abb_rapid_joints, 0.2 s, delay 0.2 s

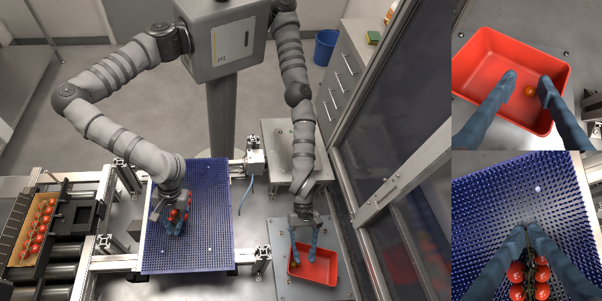R joints 98 69 -110 105 -134 84 51, 553 -458 182, 28 -19 -94, -56 -83 0, 3. L joints 65 -12 -83 21 56 -27 -149, 806 -101 59, 70 -32 -64, -42 -91 0, 31. Camera 890 -452 1033, -51 27 -82, 47 88 0
T_ROB_R: MoveAbsJ [98.0,68.7,-110.3,104.5,-134.4,83.9,50.6], vmax, fine, tool0;
T_ROB_R: g_MoveTo 3.2;
T_ROB_L: MoveAbsJ [64.9,-12.4,-82.7,20.5,56.4,-26.9,-148.6], vmax, fine, tool0;
T_ROB_L: g_MoveTo 30.8;

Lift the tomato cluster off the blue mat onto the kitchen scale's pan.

T_ROB_R: MoveAbsJ [98.5,69.1,-110.3,105.8,-135.9,84.5,51.4], vmax, fine, tool0;
T_ROB_R: g_MoveTo 0.0;
T_ROB_L: MoveAbsJ [65.7,-7.9,-83.5,30.3,51.9,-31.8,-139.2], vmax, fine, tool0;
